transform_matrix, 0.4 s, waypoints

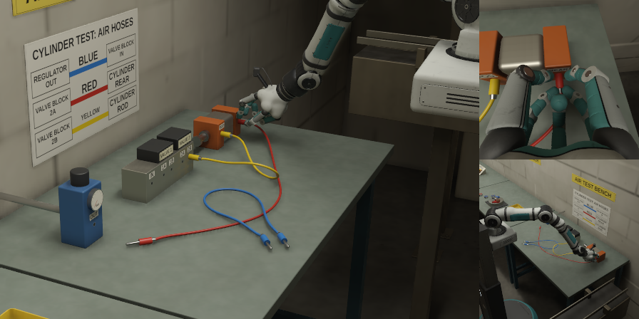R 717 -386 56, 73 -10 -68, -62 -51 -59, 26, tips 0 -28 146, 27 -9 147, 7 12 147, 12 -17 93, -10 1 144. Base. Camera -56 1714 826, 33 -87 -37, -93 -37 3
matrix: 0.288 -0.624 0.726 0.717 -0.856 -0.508 -0.097 -0.386 0.429 -0.594 -0.681 0.056; gripper: 0.026; thumb: 0.000 -0.028 0.146; index: 0.027 -0.009 0.147; middle: 0.007 0.012 0.147; ring: 0.012 -0.017 0.093; little: -0.010 0.001 0.144
base: 0.000 0.000 0.000

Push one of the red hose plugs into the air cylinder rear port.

matrix: 0.284 -0.616 0.734 0.726 -0.854 -0.511 -0.099 -0.386 0.437 -0.599 -0.671 0.057; gripper: 0.011; index: 0.028 -0.009 0.147; middle: -0.003 -0.003 0.137; little: 0.008 0.004 0.132
base: 0.000 -0.001 0.000
